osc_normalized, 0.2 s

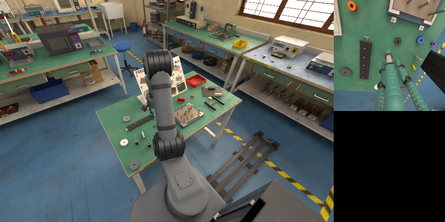R 517 -165 79, 0 0 -100, -56 -83 0, 33. Base. Camera 6 122 761, 56 -40 -72, -58 -81 0

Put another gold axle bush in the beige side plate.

[0.021, 0.091, -0.041, -0.007, 0.007, -0.020, 0.48, 0.000, 0.000, 0.000]
